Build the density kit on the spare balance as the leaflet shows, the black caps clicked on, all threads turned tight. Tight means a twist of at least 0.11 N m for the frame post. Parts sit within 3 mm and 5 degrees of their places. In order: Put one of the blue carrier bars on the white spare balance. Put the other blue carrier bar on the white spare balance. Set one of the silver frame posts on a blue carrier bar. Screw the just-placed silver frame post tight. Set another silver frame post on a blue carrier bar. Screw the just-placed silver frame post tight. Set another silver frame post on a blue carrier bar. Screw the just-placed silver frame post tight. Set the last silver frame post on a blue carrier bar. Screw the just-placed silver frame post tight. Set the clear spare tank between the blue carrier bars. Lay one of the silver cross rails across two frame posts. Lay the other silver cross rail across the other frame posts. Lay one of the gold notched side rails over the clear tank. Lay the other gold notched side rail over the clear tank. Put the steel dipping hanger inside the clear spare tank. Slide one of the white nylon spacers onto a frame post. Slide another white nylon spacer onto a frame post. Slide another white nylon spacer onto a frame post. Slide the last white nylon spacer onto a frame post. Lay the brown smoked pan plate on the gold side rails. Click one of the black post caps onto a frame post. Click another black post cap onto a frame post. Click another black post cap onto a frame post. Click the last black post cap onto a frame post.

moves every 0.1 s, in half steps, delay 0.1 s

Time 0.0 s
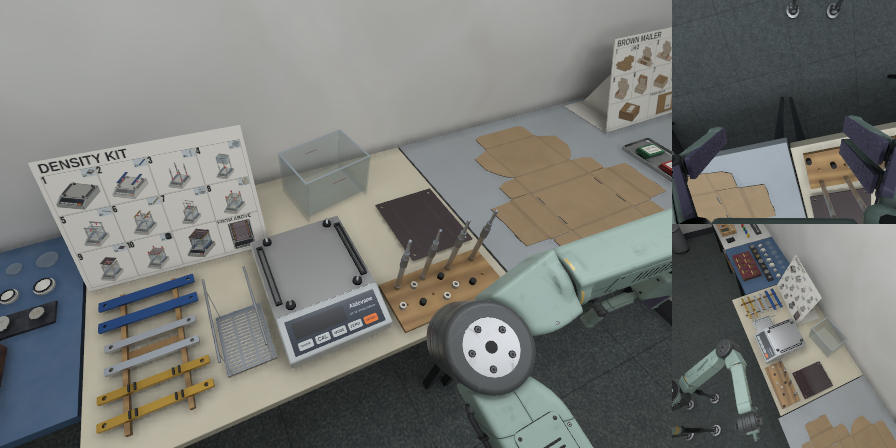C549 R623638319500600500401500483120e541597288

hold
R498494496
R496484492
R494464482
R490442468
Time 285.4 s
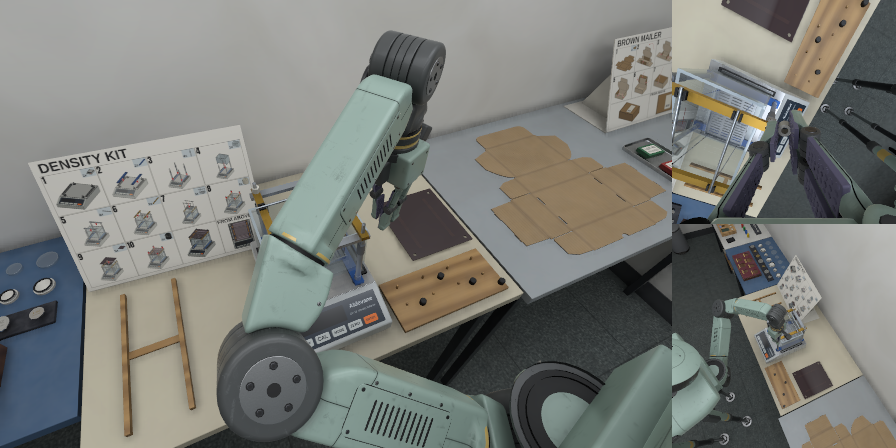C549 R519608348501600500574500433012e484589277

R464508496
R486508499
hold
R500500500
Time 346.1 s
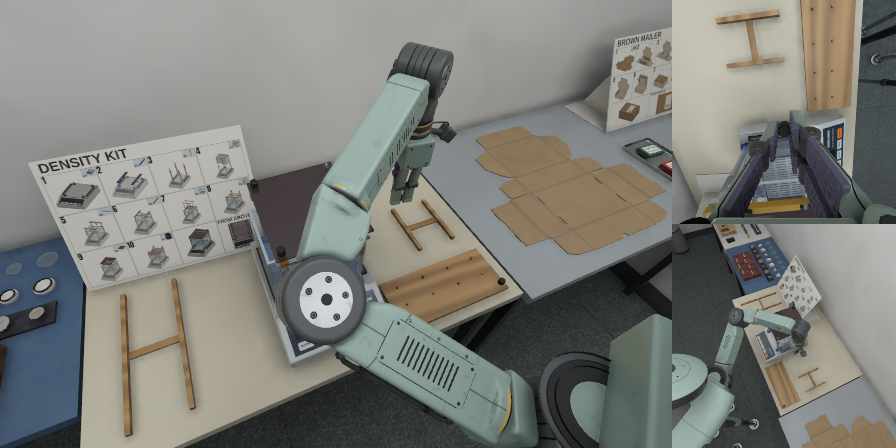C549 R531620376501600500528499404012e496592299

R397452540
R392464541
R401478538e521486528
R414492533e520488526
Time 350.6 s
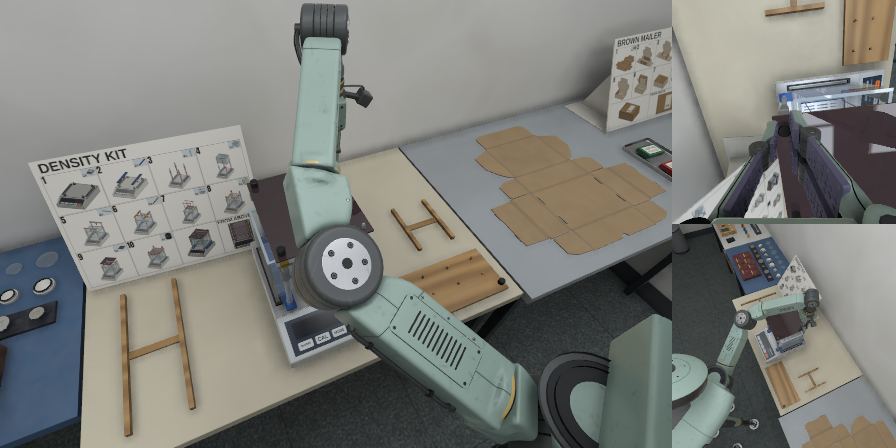C549 R496614390500600500528500404012e501590307

hold
hold
R500500500500500500514
hold
hold
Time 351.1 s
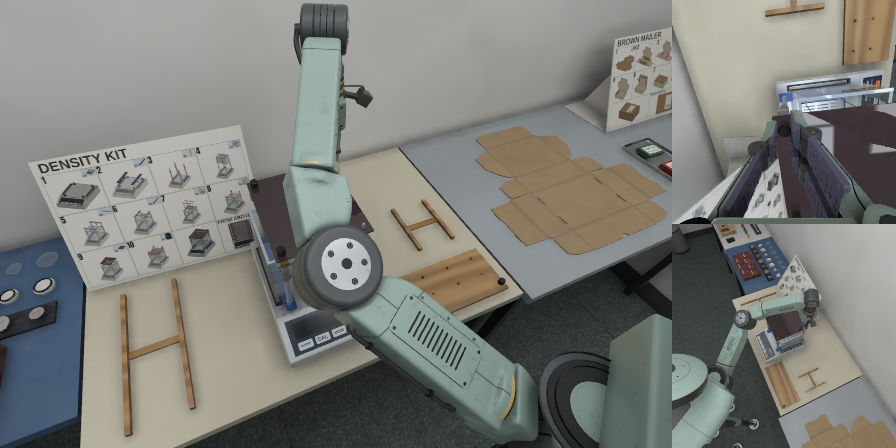C549 R496614390500600500528500404016e501590307

R500500500
hold
hold
R500494500
R500482500
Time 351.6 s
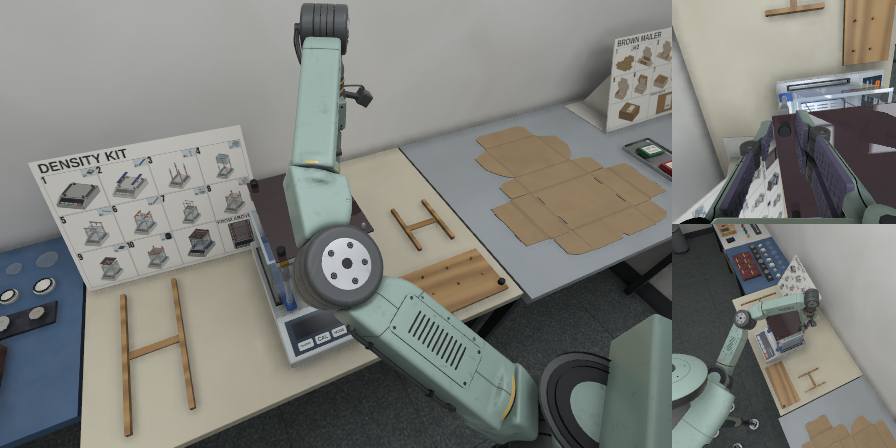C549 R496613390500600500528500404026e501590307

R510472498
R528474492
R552482483
R581496474
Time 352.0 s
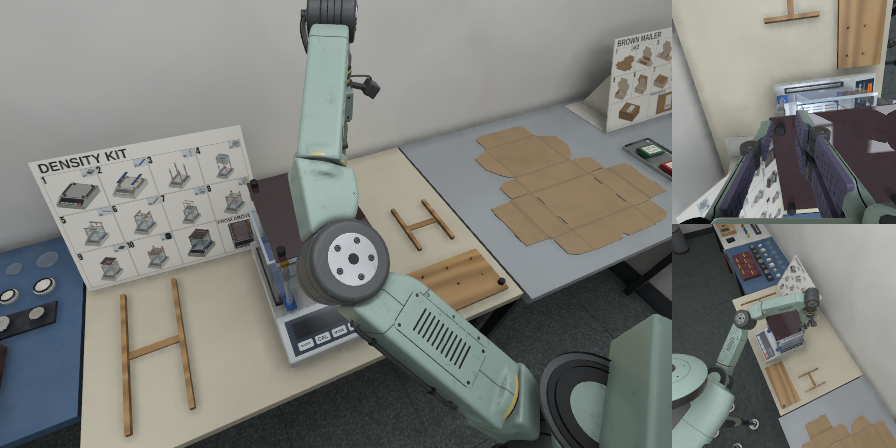C549 R501609388500600500528500404026e502588308

R601508469
R610522466
R610532466
R608544467
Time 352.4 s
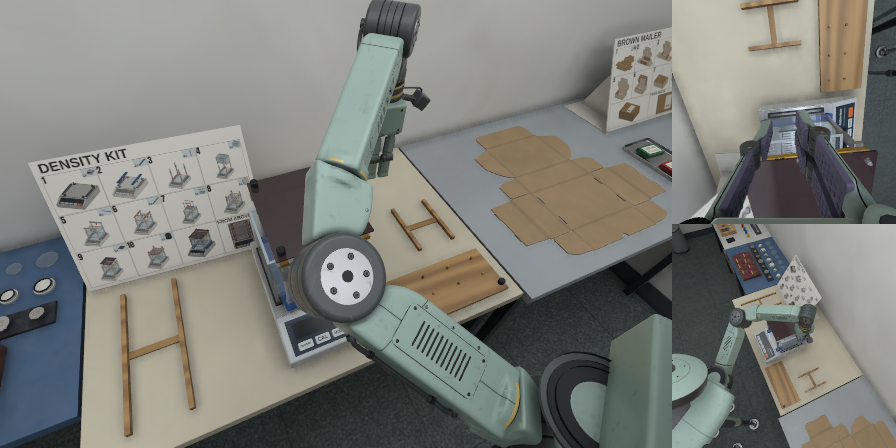C549 R526612381499600501528501404026e500586301

R606554465
R602558467
R601564469
R598564472
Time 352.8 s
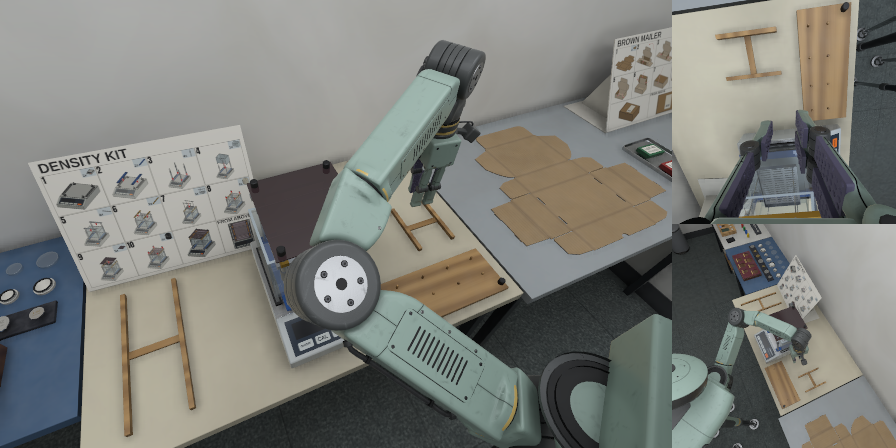C549 R545623374499600501528501404026e499588301

R599566470
R599566470e504532545
R599566470e508538556
R599566470e520520555
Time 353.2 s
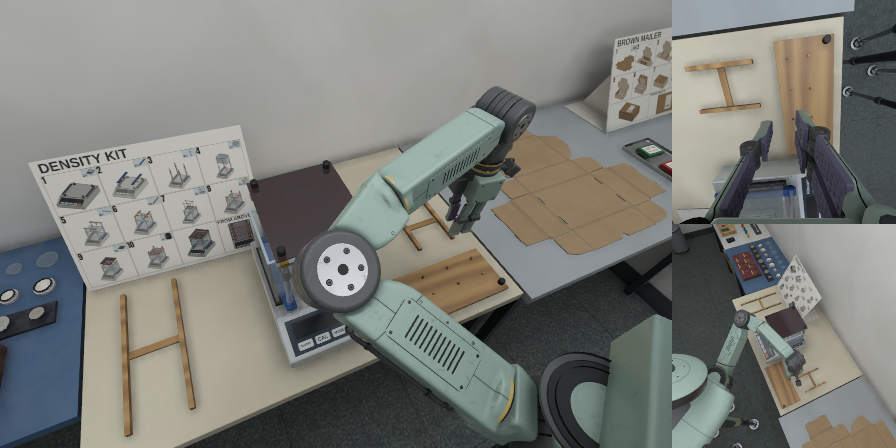C549 R570639367499600500528501404026e501593310

R601566469e525532567
R601564469e532538575
R591564471
R581564474
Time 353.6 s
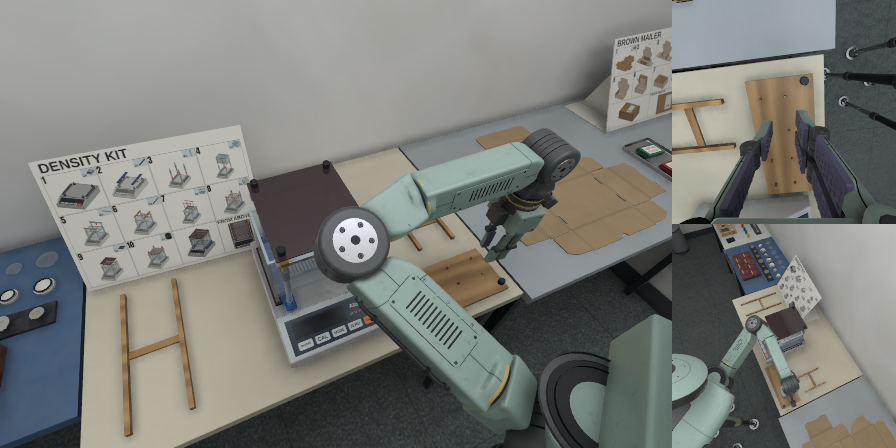C549 R591654360499600500528500404026e508598325

R562558481
R534546489
R513528497
R503512500
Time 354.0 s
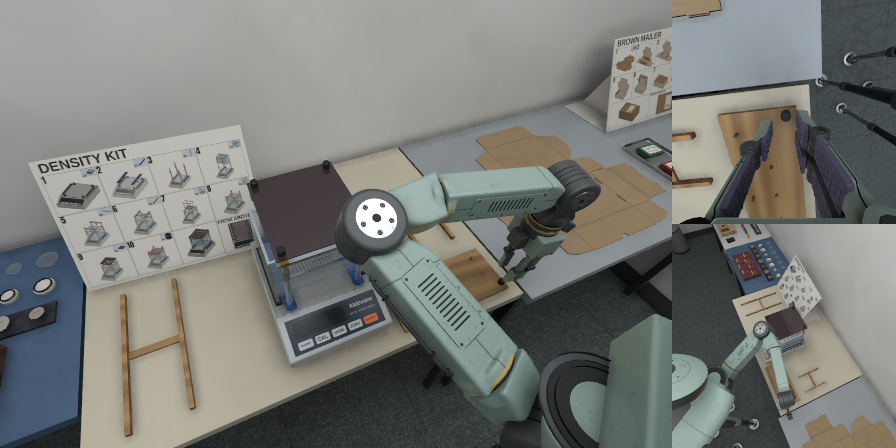C549 R600663357499600500528500404026e513599331

hold
hold
hold
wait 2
Re505474491
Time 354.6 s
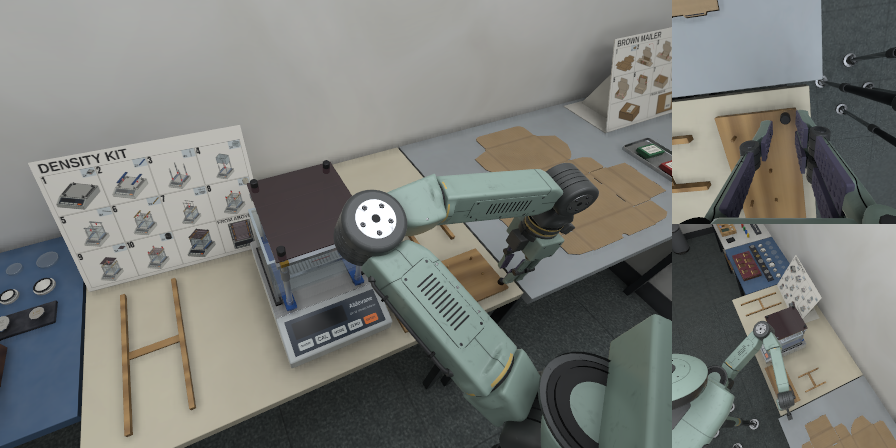C549 R600664357500600500528500404026e513600331

Re510452482
Re512452482
hold
hold
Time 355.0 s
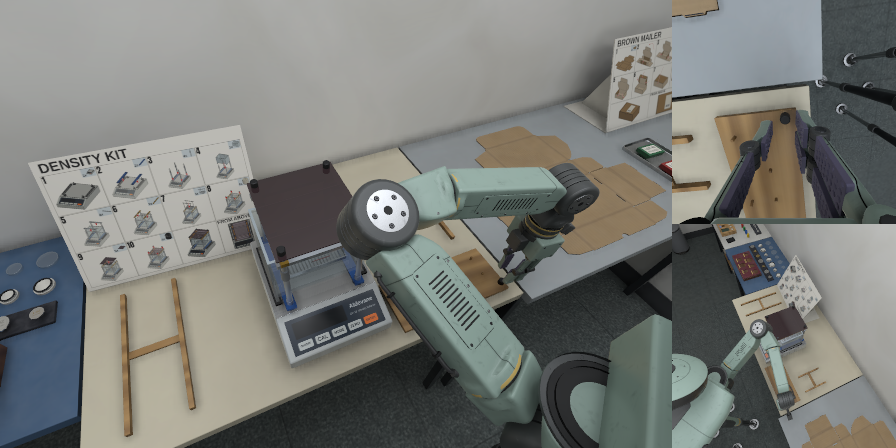C549 R600664357500600500528500404026e515591328

hold
R500510500
R498520499e494526511
R500532497e489550520
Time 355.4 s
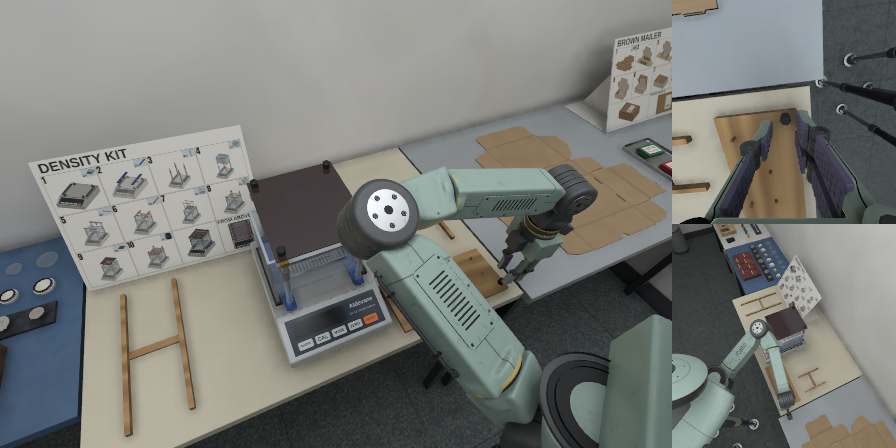C549 R600665357500600500528500404026e515592328

R500538497e489560522
R500532497e493550518
R500520500e495534512
R500510500
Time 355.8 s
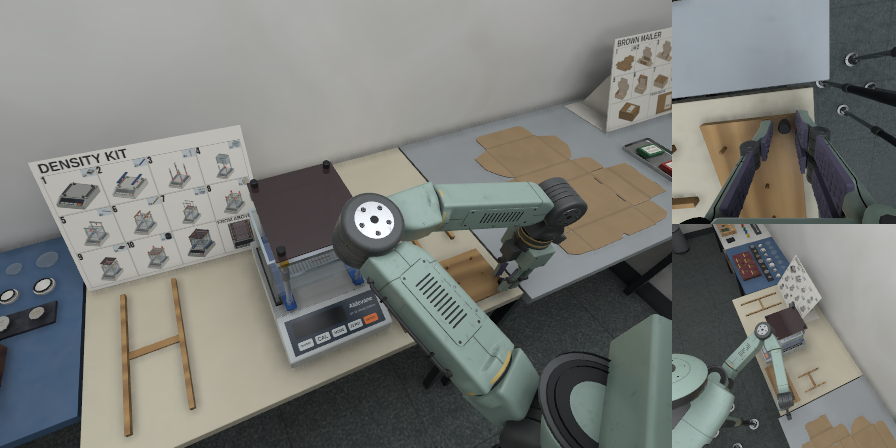C549 R600673357500600500528500404026e513604333

hold
hold
R500500500500500500474
hold
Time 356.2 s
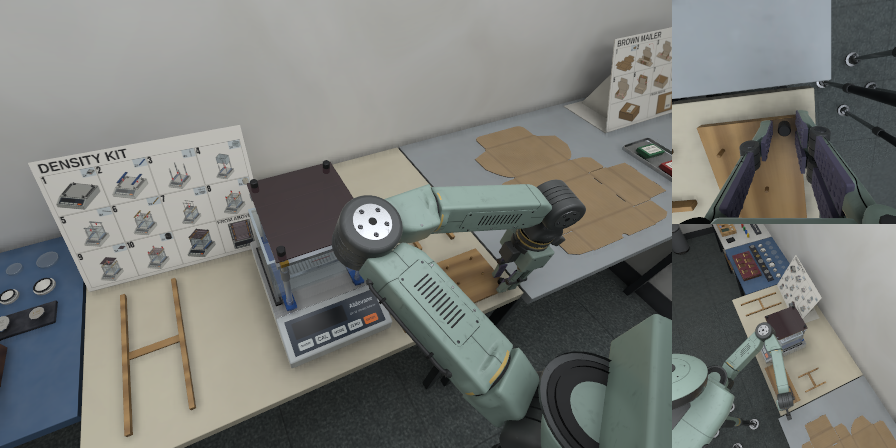C549 R600673357500600500528500404025e513605333

hold
hold
hold
hold
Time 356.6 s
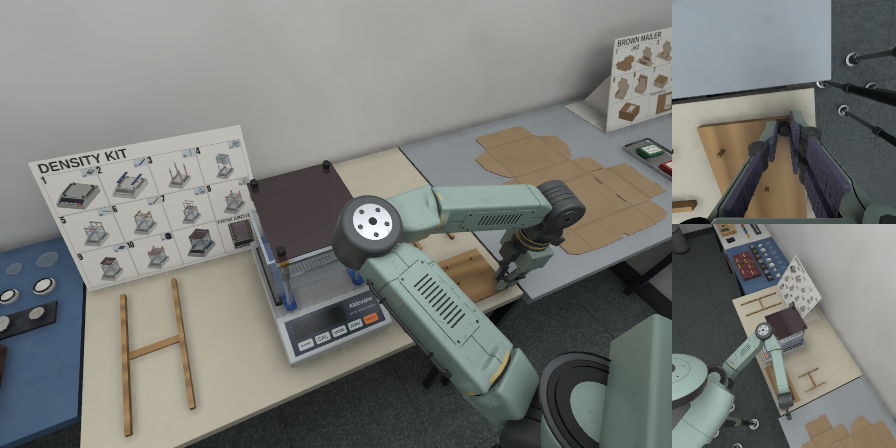C549 R600673357500600500528500404013e513605333

hold
hold
hold
hold
R500488500
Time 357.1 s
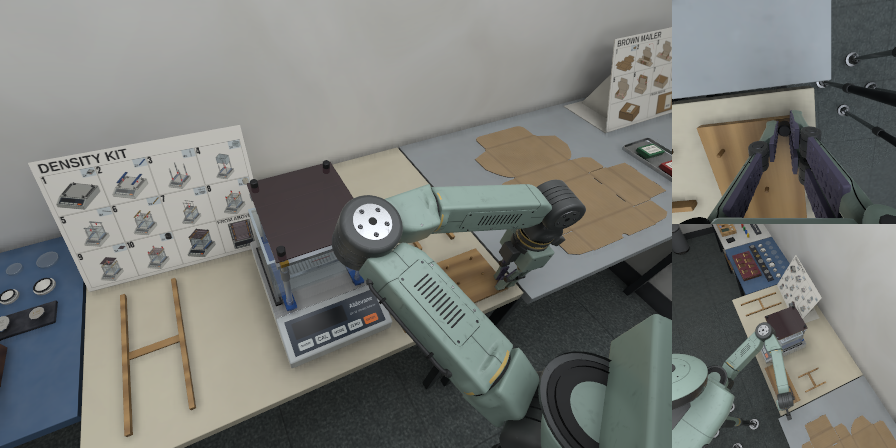C549 R600673357500600500528500404012e513605333

R500472500
R500452500
R497438500
R480430499
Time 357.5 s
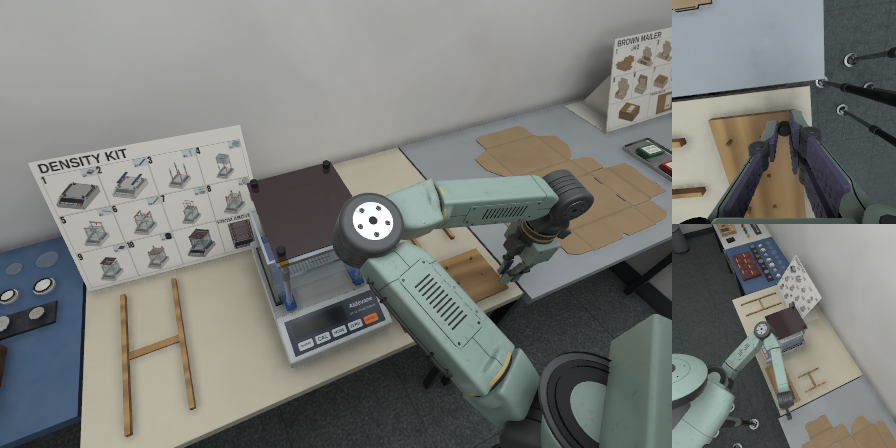C549 R599663357500600501528500404012e513600331

R457428496
R435430494
R418430492
R411432492
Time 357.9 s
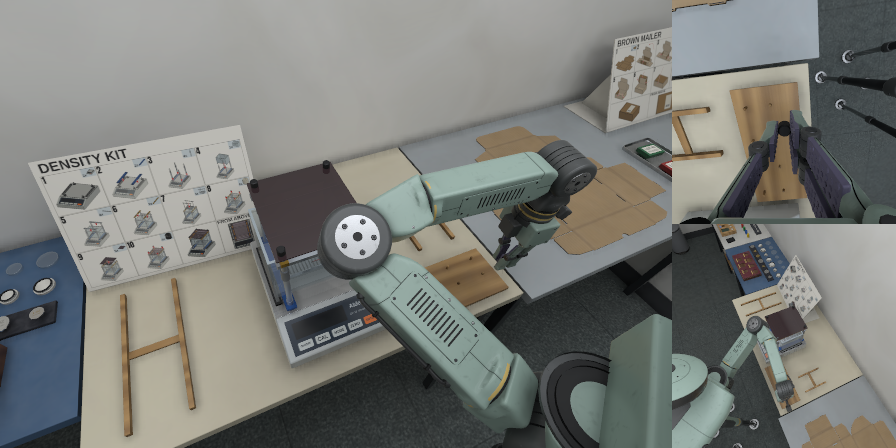C549 R586647356501600501528501404012e504597319

R411434492
R410434493
R408434492
R407432491e476492431
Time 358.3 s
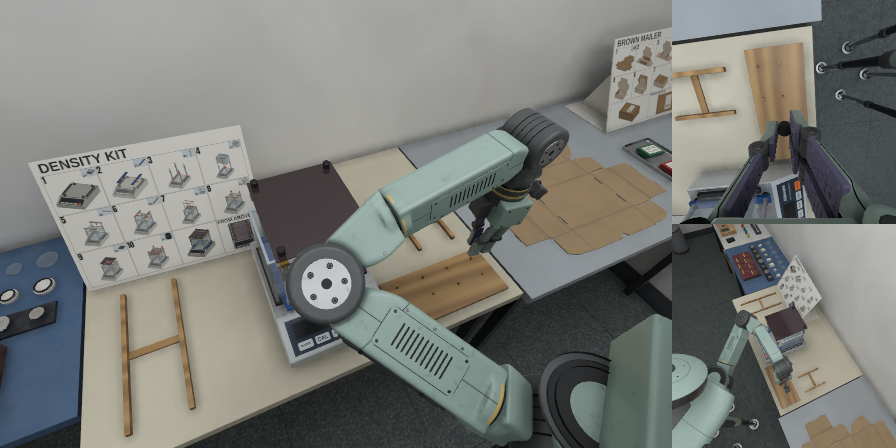C549 R569634354501600501528500404012e497597307

R408432492e487474427
R408434492e491478436
R407436491e495476437
R403442493e498474436
